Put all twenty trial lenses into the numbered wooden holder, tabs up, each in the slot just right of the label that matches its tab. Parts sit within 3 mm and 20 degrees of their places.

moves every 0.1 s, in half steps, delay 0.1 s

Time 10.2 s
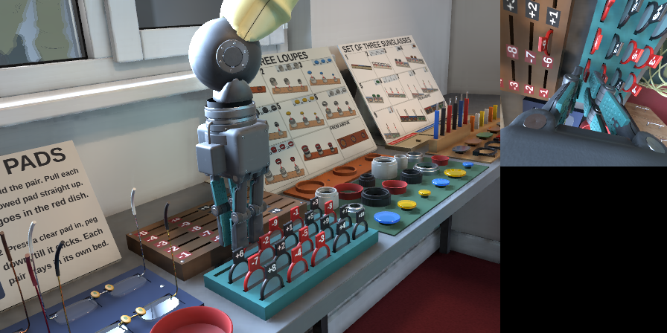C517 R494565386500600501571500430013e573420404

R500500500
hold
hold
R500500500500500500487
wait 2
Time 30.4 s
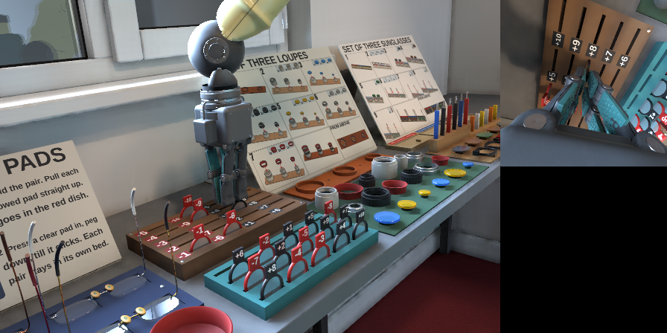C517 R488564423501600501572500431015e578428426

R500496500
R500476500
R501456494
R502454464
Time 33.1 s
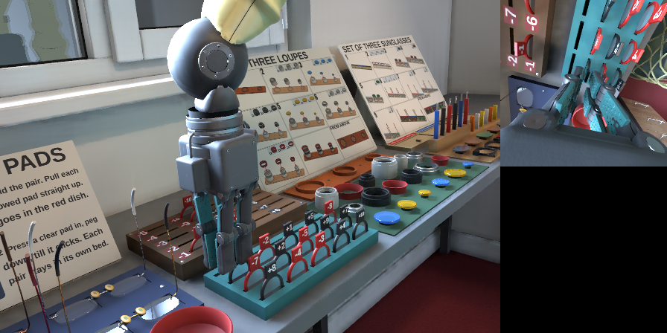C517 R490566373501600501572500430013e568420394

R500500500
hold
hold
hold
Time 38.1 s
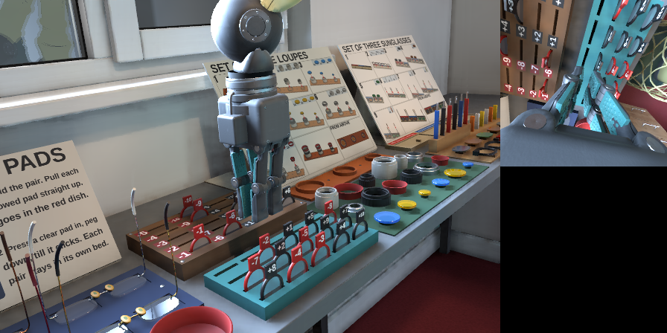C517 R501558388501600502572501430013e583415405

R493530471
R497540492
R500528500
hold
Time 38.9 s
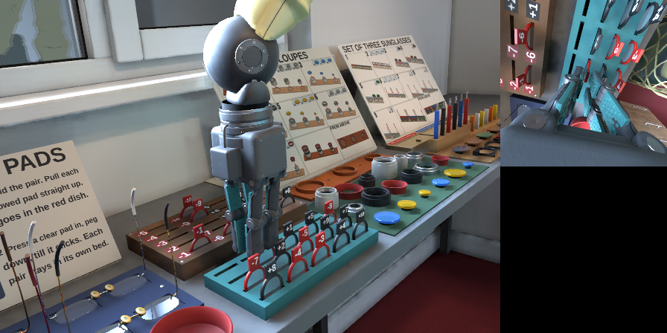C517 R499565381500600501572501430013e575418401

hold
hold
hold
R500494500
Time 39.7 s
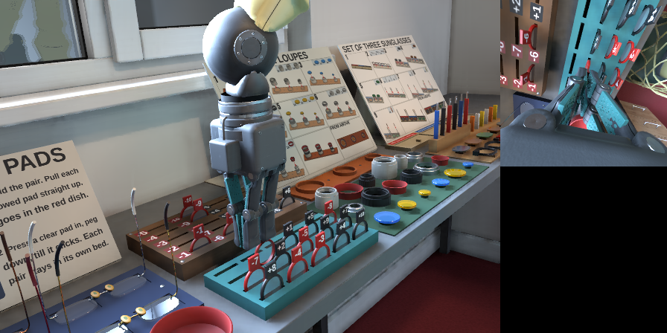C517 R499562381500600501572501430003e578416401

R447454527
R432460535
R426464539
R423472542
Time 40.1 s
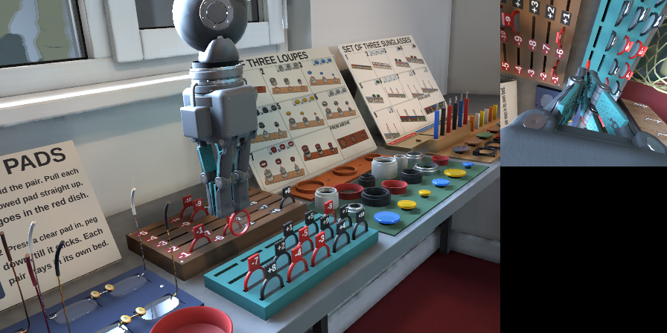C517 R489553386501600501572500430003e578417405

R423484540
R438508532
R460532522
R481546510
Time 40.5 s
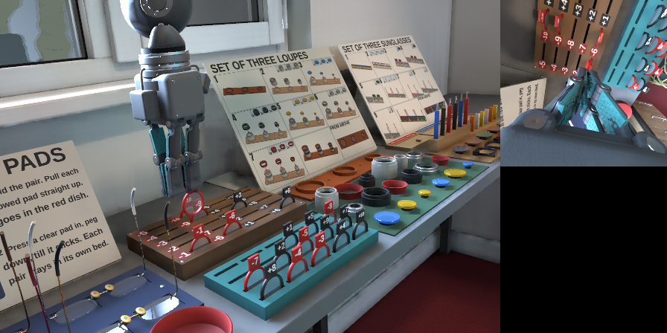C517 R472550395501600501572500430003e568425409

R496550504
R500540500
R500526498
R500512498
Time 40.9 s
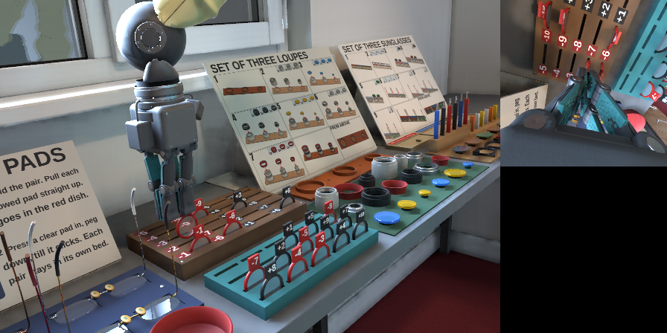C517 R470560396500600501572501430003e563428409

hold
hold
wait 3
R502498500
hold
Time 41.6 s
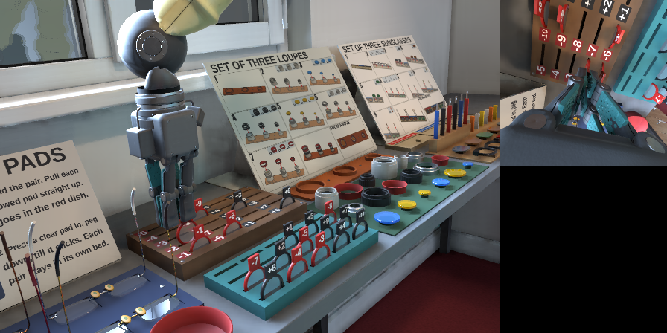C517 R470561396500600501572501430003e563429409

hold
hold
R500514498
R500526498
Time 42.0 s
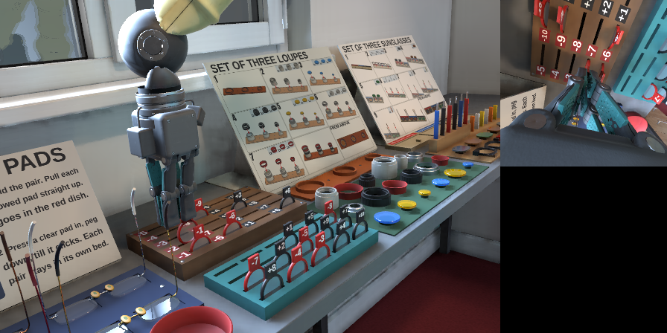C517 R471562396500600501572501430003e563429409

R500522500
R500510500500500500514
R500502500500500500507
hold
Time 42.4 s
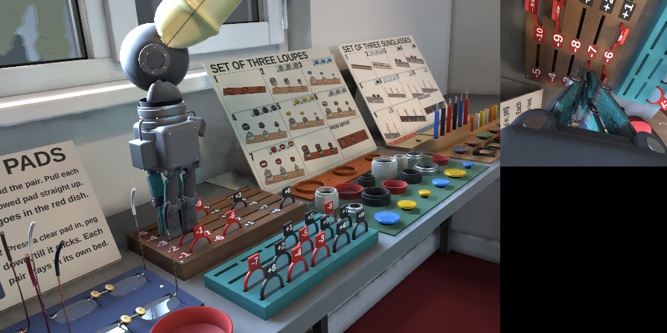C517 R471565396500600501572501430013e561430409

hold
R500496500
R500476500
R506456499
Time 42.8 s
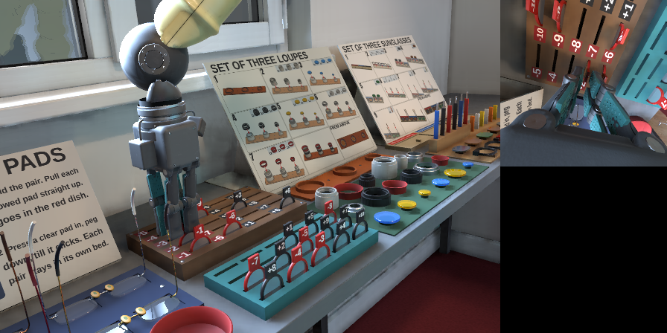C517 R470564396501600501572501430013e561430409

R533452493
R564458486e562462504
R584472483e570460503
R596486482e569460497
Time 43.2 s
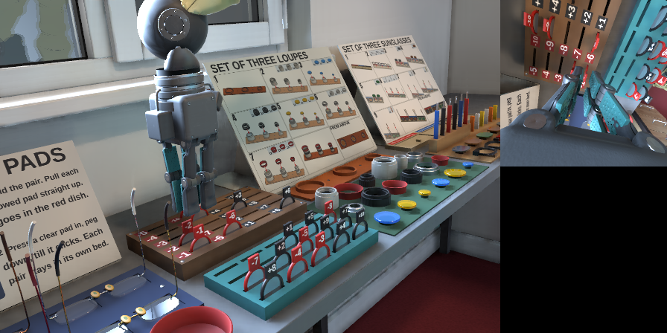C517 R480555394500600502572501430013e571424409

R598498482e565464495
R596506482e559470492
R580514486e543478492
R559522490e523488494
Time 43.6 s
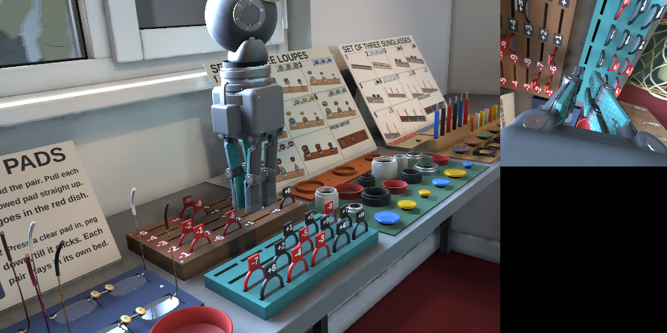C517 R502555390500600502572501430013e586415408

R533546493498500498500e486504497
R510562497e460516498
R500544500
hold
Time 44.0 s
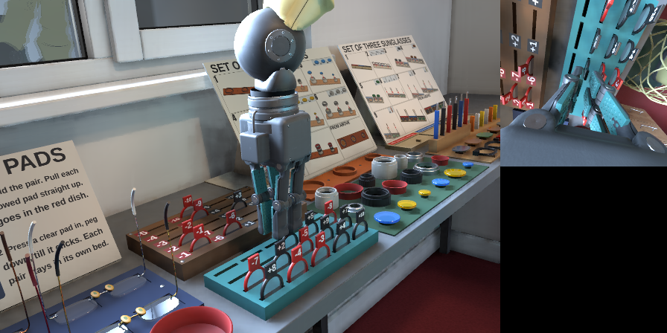C517 R507566389501600501572500430013e583416407

hold
hold
hold
hold
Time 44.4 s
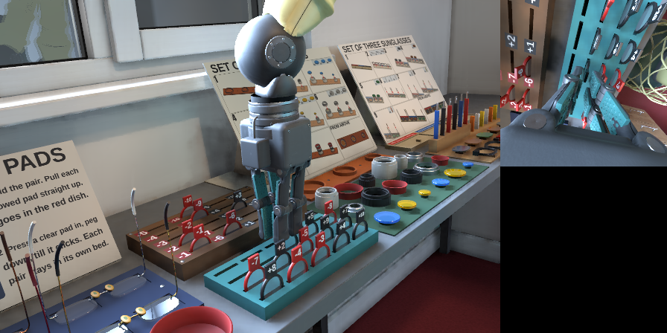C517 R508565389501600501572500430013e583416407

hold
R498500500500500500487
hold
hold
hold
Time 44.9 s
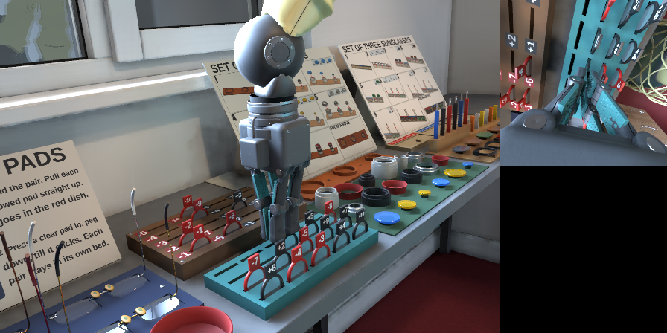C517 R507565390501600501572500430003e583416407

hold
R500494500
R500484500
R500470500
R500462504
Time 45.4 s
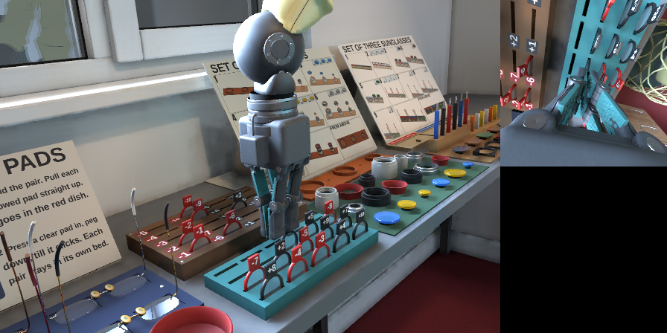C517 R507564390501600501572500430003e584416407

R489468531
R476476562
R470482579
R470488581
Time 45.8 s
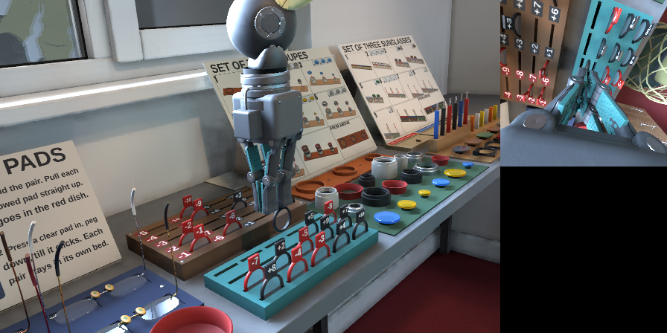C517 R504556399501600500572500430003e589416415

R473494572
R476502558
R487514533
R497522510
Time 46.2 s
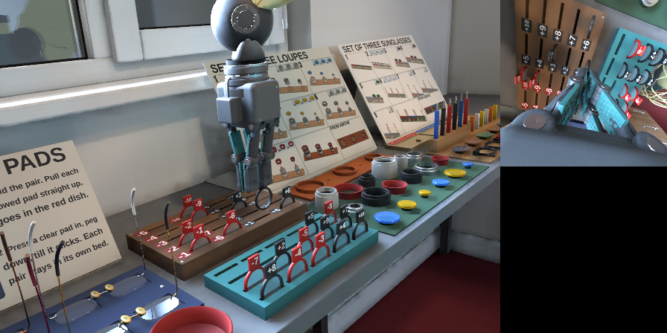C517 R499555412501600500572499430003e589420421

R500524498
R500520498
R500512500
hold
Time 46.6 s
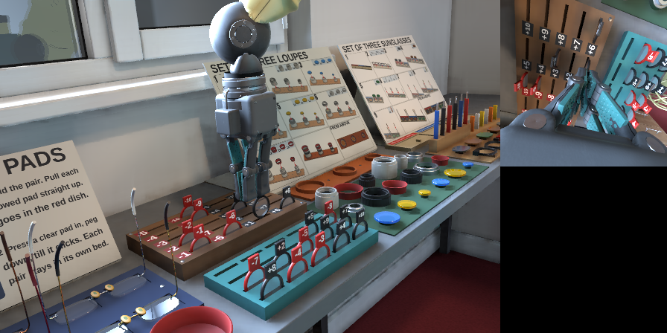C517 R498560413501600501572500430003e586421421

hold
R500514498
R500526500
R500522500
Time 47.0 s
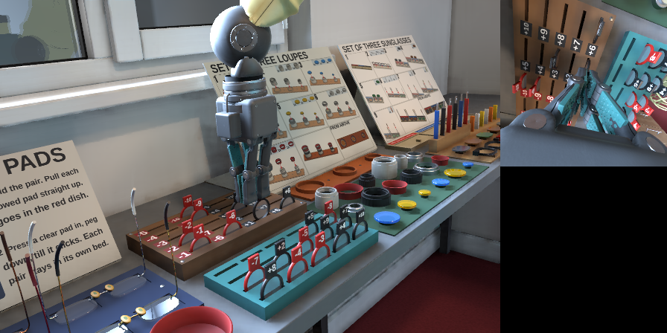C517 R498562413501600501572500430003e585422421

R500510498500500500514
R500502498500500500507
hold
hold
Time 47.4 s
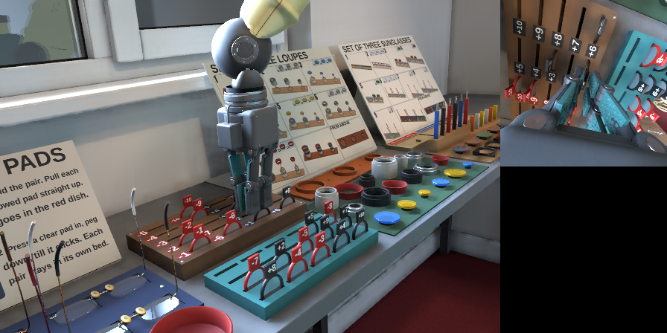C517 R498565413501600501572500430017e583423421

R500496500
R500476500
R504454496
R524446478
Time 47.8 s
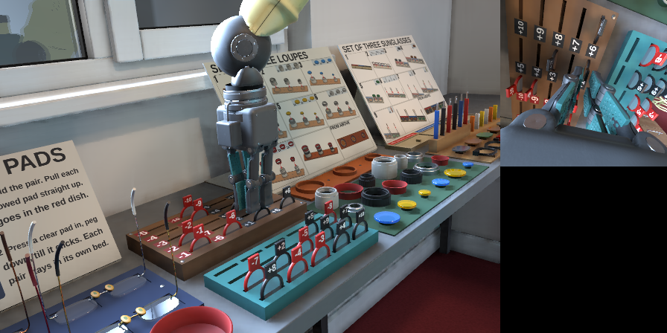C517 R498563413501600501572500430013e584422421

R544454458
R562480442e547468471
R571508437e533474469
R555522451e515482473
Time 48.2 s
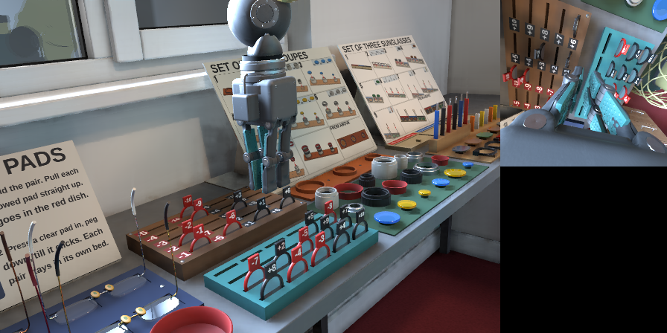C517 R507554405500600501572500430013e594415416

R535528469e498494484
R516542486e475506493
R504552496e460514500
R500536500500500500500e472510501
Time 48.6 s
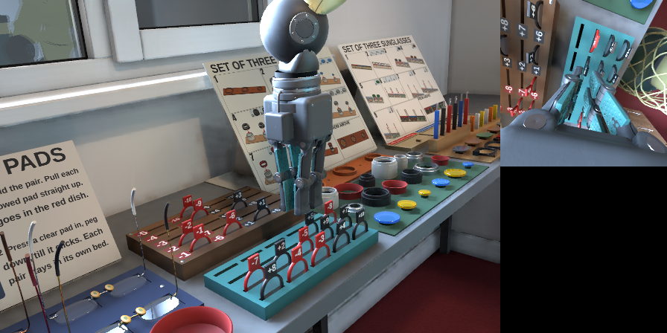C517 R516562398501600501572500430013e591414411

R500512498e492504501
hold
hold
hold
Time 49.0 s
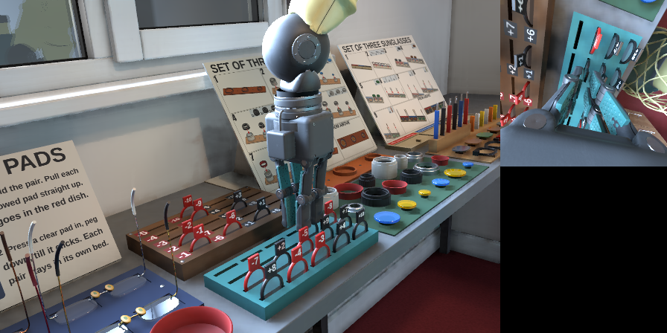C517 R516565398500600501572500430013e590415412

R500500500500500500487
hold
hold
hold
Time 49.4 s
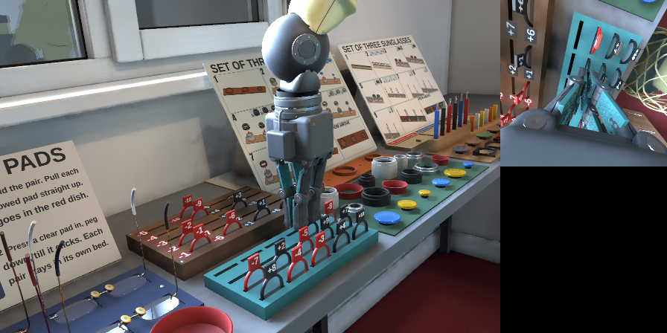C517 R516565398500600501572500430003e590415412

R500498500
R500492500
R500484500
R500472500
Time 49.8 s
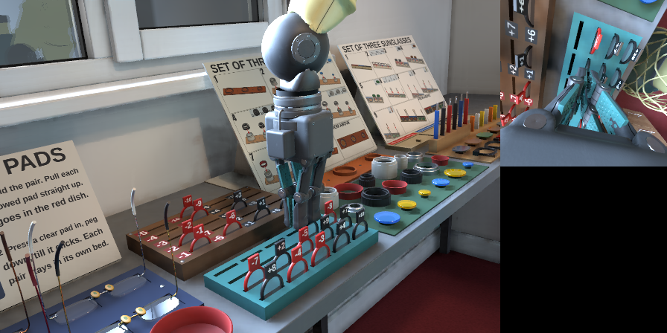C517 R516565398501600501572500430003e591415412

R496460504
R476450522
R453446543
R438456560
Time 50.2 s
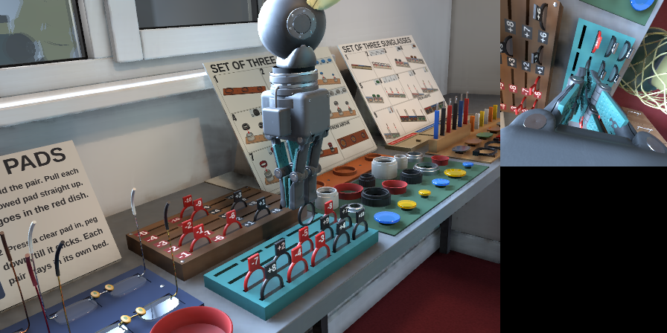C517 R514556400500600501572501430003e597413413

R427470569
R422480572
R422488574
R422498574
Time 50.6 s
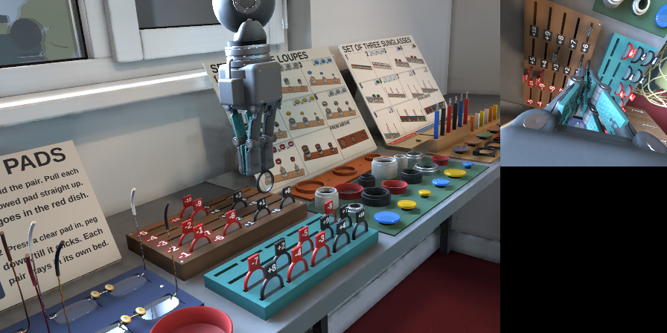C517 R496548416501600500572499430003e591420423

R422508572
R431520561
R449530549
R473542527e466530519
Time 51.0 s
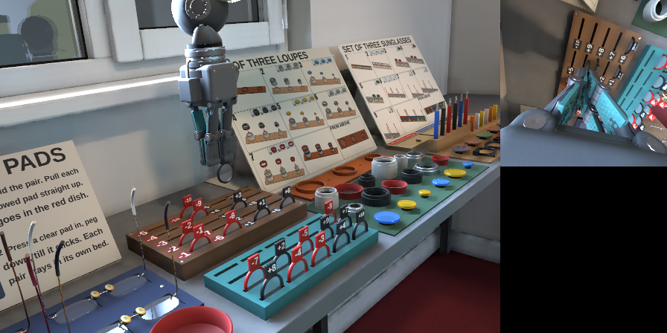C517 R480550431501600500572499430003e580429429

R491548507e477522512
R500540498e483514504
R500526498
R500512498
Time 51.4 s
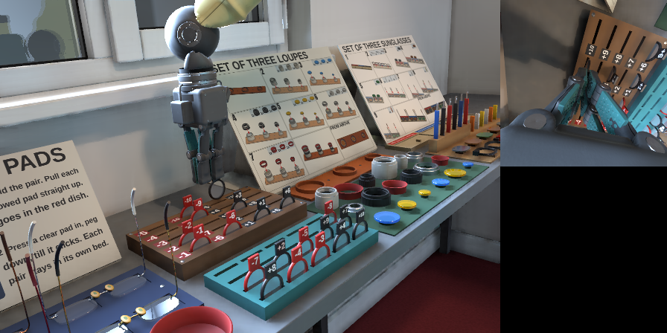C517 R478559433501600501572500430003e576433431

hold
hold
R500514500
R500526500
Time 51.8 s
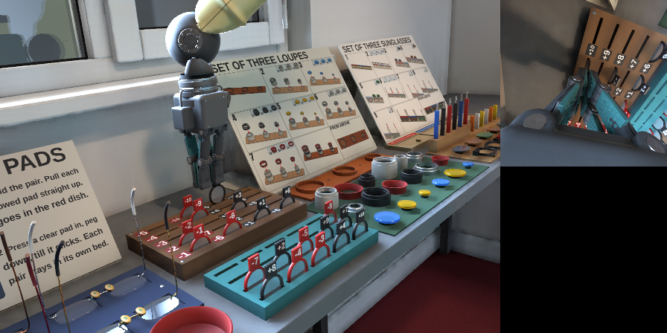C517 R478560433500600501572500430003e575433431

R500522500
R500508500500500500514
R502502498500500500507
hold
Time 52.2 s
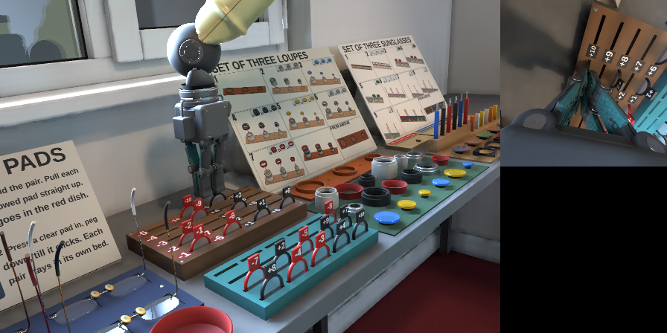C517 R478564433500600501572500430013e573435432

R500500500
R500494500
R500476500
R504456496
